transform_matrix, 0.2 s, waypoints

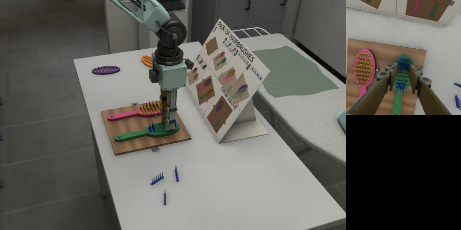R 920 1 935, -1 0 -100, 1 -100 0, 33. Base. Camera 577 -1039 1779, 26 76 -60, 95 -32 1
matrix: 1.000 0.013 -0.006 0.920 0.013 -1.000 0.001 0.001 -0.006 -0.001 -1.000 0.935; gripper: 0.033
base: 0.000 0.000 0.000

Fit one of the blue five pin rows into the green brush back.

matrix: 1.000 0.013 -0.005 0.920 0.013 -1.000 0.001 0.001 -0.005 -0.001 -1.000 0.931; gripper: 0.024
